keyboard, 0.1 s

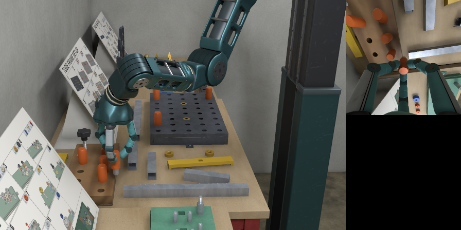R -140 525 1030, 0 100 0, 80 0 -60, 18, tips 0 -16 152, 15 9 152, -15 9 152. Base. Camera 599, 0 37 93, 100 -1 0

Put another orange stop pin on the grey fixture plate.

> d12 f1 w15 x15
